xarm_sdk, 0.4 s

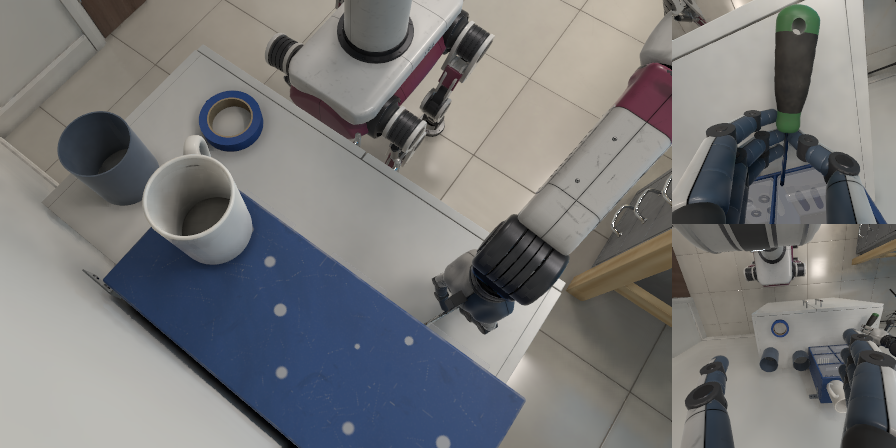R 386 56 584, 0 0 -100, 0 100 0, 126, tips 0 -75 145, 23 74 147, 0 74 147, -23 74 147. L 571 524 56, 2 -2 -100, 41 91 0, 0, tips 0 13 144, 23 -15 146, 0 -5 145, -23 -5 145. Camera 774 461 776, -25 -21 -95, -60 80 -2
right.set_servo_cartesian([386.1, 55.5, 584.3, 180.0, 0.0, 180.0])
right.set_gripper_position(850)
right.move_thumb(0.0, -75.3, 145.1)
right.move_index(23.0, 73.6, 146.7)
right.move_middle(0.0, 73.6, 146.7)
right.move_ring(-23.0, 73.6, 146.7)
left.set_servo_cartesian([570.7, 524.0, 56.4, -179.8, 1.7, 155.7])
left.set_gripper_position(3)
left.move_thumb(0.0, 12.6, 143.5)
left.move_index(23.0, -15.3, 146.2)
left.move_middle(0.0, -5.5, 145.4)
left.move_ring(-23.0, -5.3, 145.5)

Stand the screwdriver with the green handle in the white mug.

right.set_servo_cartesian([385.5, 55.5, 584.4, 180.0, 0.0, 180.0])
left.set_servo_cartesian([547.3, 494.2, 142.5, -177.2, 11.8, 164.3])
left.set_gripper_position(0)
left.move_thumb(0.0, -5.8, 134.1)
left.move_index(23.0, -2.6, 141.3)
left.move_middle(0.0, 3.7, 141.3)
left.move_ring(-23.0, 5.7, 140.5)
